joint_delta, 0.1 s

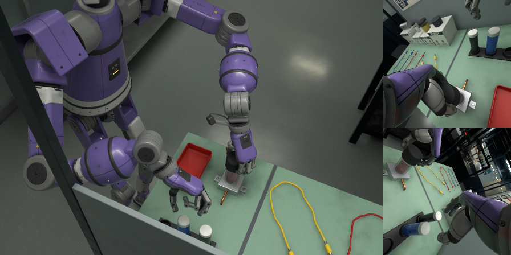R joints 40 42 -31 115 28 -78 1, 498 -222 207, 21 -34 -92, 86 52 0, 52, tips 15 13 124, 24 81 125, 6 81 125, -10 40 66. L joints 84 24 -90 84 62 -64 38, 504 25 148, -23 11 -97, -86 43 26, 52, tips 15 -14 124, 20 -81 125, 3 -81 125, -12 -75 122. Torso joints 524. Base. Camera 771 -612 1137, -36 53 -77, 82 58 1

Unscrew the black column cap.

R501500500499501501499501t500500500i500500500m501500500r500500501 L484467518504403377840485t503467492i500519497m502514497r500500500 B500500500
